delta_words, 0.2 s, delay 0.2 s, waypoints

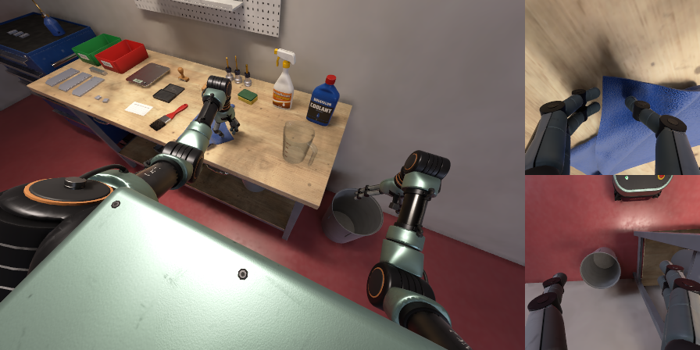R 425 629 272, 0 100 0, -90 0 43, 126, tips 0 -75 146, 12 74 147, -12 74 147. L -162 620 620, -5 100 7, -85 -1 -52, 34, tips 0 26 146, 12 -25 147, -12 -25 147. Camera 1549, 0 85 53, 100 0 0

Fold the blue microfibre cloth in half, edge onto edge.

R right 1 down 1 away 1 tipaway 0 L right 2 down 6 tipaway 0 open 1t500500500i500501499m500500500
